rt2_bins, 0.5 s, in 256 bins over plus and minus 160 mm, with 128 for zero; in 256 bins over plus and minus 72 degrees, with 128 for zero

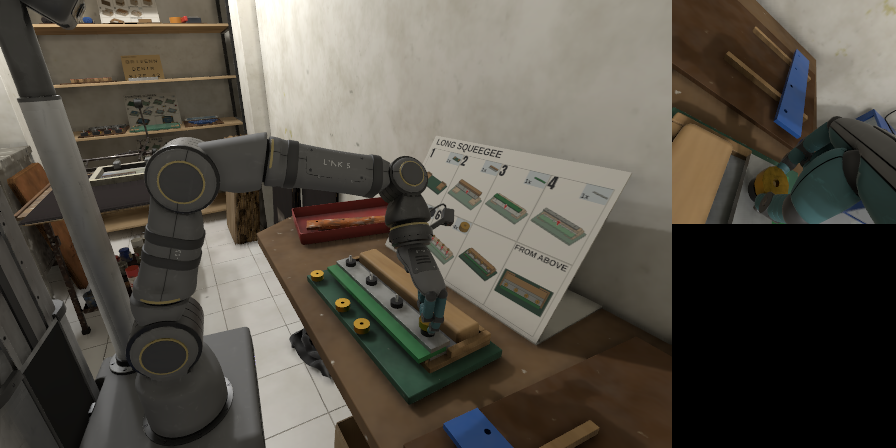R 443 -129 925, 1 0 -100, -17 -99 0, 12, tips 14 22 104, 13 55 105, 5 38 53. Base. Camera 204 -505 1280, 25 88 -40, 96 -29 -5

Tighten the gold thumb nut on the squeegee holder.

0 128 128 128 128 128 128 195 126 115 130 129 141 131 128 128 128 128 128 128
